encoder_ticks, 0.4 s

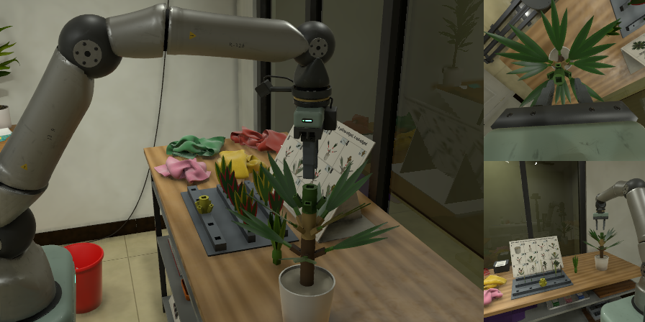R joints 18 27 10 71 -5 81 22, 597 -113 344, 2 -1 -100, 51 86 0, 40. Torso joints 505. Base. Camera 230 -918 703, 26 89 -37, 96 -29 -2
2249,2351,2158,2860,1997,2974,2299,40,505,0,0,2048

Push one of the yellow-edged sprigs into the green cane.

2182,2345,2200,2899,1959,2892,2357,40,505,0,0,2048
